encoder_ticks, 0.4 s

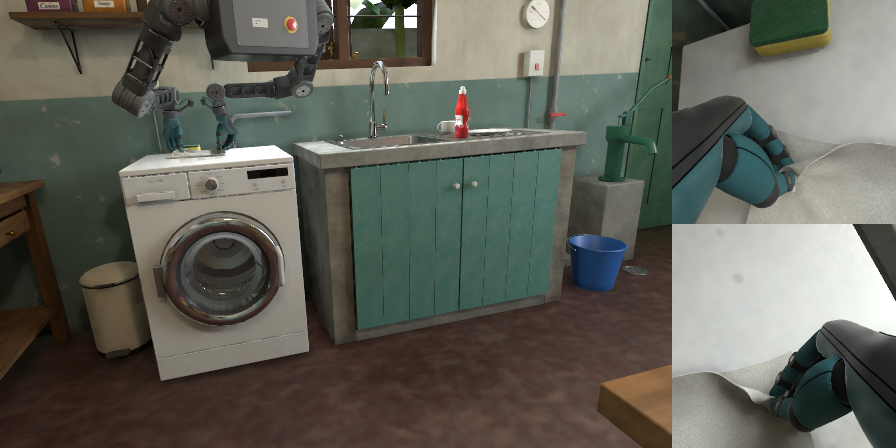R joints 48 17 -80 95 46 -98 156, 412 23 880, -7 46 -88, 13 -87 -47, 0, tips 16 44 123, 22 56 126, 5 53 125, -13 49 122. L joints 31 25 -41 88 32 -89 40, 513 160 878, -47 -4 -88, -88 -7 47, 0, tips 16 -47 121, 20 -61 125, 4 -57 125, -12 -54 122. Torso joints 460. Base. Camera -1284 661 1023, 78 -56 -28, -59 -80 -5
2598,2236,1132,3125,2577,938,3824,0,16,44,123,22,56,126,5,53,125,-13,49,122,2395,2330,1578,3045,2408,1030,2507,0,16,-47,121,20,-61,125,4,-57,125,-12,-54,122,460,0,0,2048

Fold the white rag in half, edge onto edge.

2598,2236,1133,3126,2577,938,3824,27,15,22,125,21,71,126,4,69,126,-13,70,122,2395,2330,1578,3046,2408,1030,2507,28,15,-23,124,21,-70,125,4,-72,125,-13,-71,122,460,0,0,2048
